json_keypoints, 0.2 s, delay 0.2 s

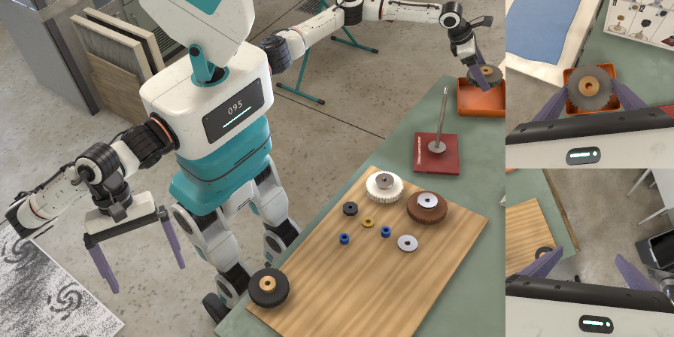R 368 -442 340, 31 -14 -94, -42 -91 0, 128. L 444 775 106, 42 28 -87, 55 -84 0, 101. Camera 982 -548 1166, -57 39 -72, 68 72 -15
{"right": {"points": [330.3, -425.3, 452.4, 398.6, -375.2, 339.7, 336.5, -509.5, 339.5]}, "left": {"points": [394.0, 741.6, 209.9, 477.3, 724.3, 105.9, 411.0, 825.1, 106.0]}}

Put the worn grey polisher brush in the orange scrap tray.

{"right": {"points": [330.1, -425.6, 452.5, 398.4, -375.6, 339.8, 336.3, -509.9, 339.7]}, "left": {"points": [395.5, 743.8, 176.2, 476.9, 730.3, 72.4, 414.8, 824.5, 72.8]}}
